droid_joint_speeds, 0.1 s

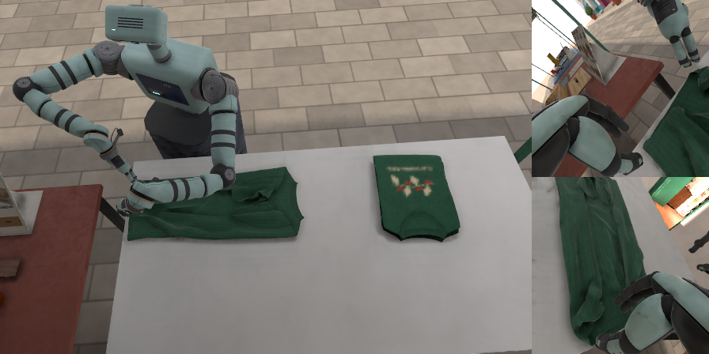R joints 98 54 -91 122 89 -54 46, 410 -34 105, -7 -13 -99, 44 89 -14, 41, tips 13 13 104, 18 66 105, 4 66 106. L joints 63 35 -21 87 110 -110 7, 560 111 172, 0 0 -100, -28 96 0, 30, tips 13 -18 104, 18 -60 106, 3 -61 105. Torso joints 215. Base. Camera 838 759 1284, -45 -22 -87, -38 92 -4

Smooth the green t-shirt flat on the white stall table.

[0.09, -0.30, -0.11, -0.23, -0.04, -0.27, 0.72, 0.49, 0.000, 0.000, 0.000, 0.000, 0.000, 0.000, 0.000, 0.000, 0.000, 0.00, 0.00, 0.00, 0.00, 0.00, 0.00, 0.00, 0.62, 0.000, 0.000, 0.000, 0.000, 0.000, 0.000, 0.000, 0.000, 0.000, 0.000, 0.000, 0.000, 0.00]
